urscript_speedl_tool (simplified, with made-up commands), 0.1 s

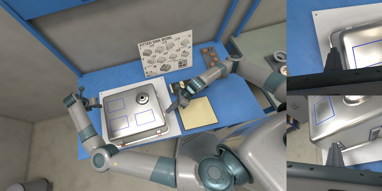R 48 870 253, -59 73 -34, 8 48 87, 0. L -425 861 305, 12 97 20, 97 -16 17, 0. Base. Camera 1018, -12 91 39, 99 13 0

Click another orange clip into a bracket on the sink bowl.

right: speedl(in_tool([-0.112, 0.164, -0.118, -0.57, -0.41, -0.69]), a=5)
right: rq_move(175)
left: speedl(in_tool([-0.074, 0.112, -0.172, 0.25, -0.29, -0.36]), a=5)
left: rq_move(255)
set_base([0.000, 0.000, 0.00])
